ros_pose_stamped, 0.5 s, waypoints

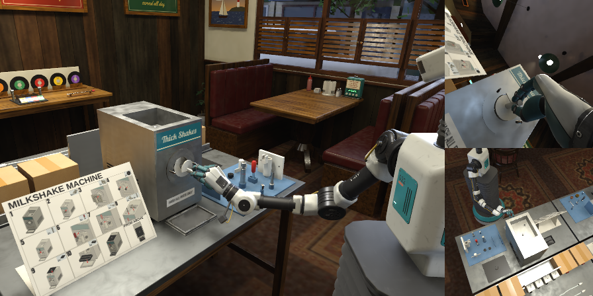R 628 -425 210, 78 -63 -8, 34 31 89, 7, tips 16 35 124, 24 53 125, 6 61 125, -10 43 56, -22 42 51. Base. Camera 490 688 759, 3 -93 -36, -100 -4 3
pose: {position: {x: 0.6275, y: -0.4246, z: 0.2102}, orientation: {x: 0.569, y: 0.463, z: 0.141, w: 0.665}}
gripper: {position: 0.0067}
thumb: {thumb_x: 0.0157, thumb_y: 0.0351, thumb_z: 0.1239}
index: {index_x: 0.0237, index_y: 0.0528, index_z: 0.1250}
middle: {middle_x: 0.0064, middle_y: 0.0609, middle_z: 0.1249}
ring: {ring_x: -0.0100, ring_y: 0.0427, ring_z: 0.0558}
little: {little_x: -0.0220, little_y: 0.0422, little_z: 0.0507}
base: {forward: 0.0000, left: 0.0000, turn_left: 0.000}

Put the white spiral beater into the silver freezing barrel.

pose: {position: {x: 0.6505, y: -0.4443, z: 0.2133}, orientation: {x: 0.562, y: 0.484, z: 0.112, w: 0.661}}
gripper: {position: 0.0000}
thumb: {thumb_x: 0.0177, thumb_y: 0.0567, thumb_z: 0.1159}
index: {index_x: 0.0218, index_y: 0.0453, index_z: 0.1221}
middle: {middle_x: 0.0054, middle_y: 0.0488, middle_z: 0.1199}
ring: {ring_x: -0.0105, ring_y: 0.0422, ring_z: 0.0565}
little: {little_x: -0.0217, little_y: 0.0422, little_z: 0.0505}
base: {forward: 0.0001, left: -0.0001, turn_left: 0.000}
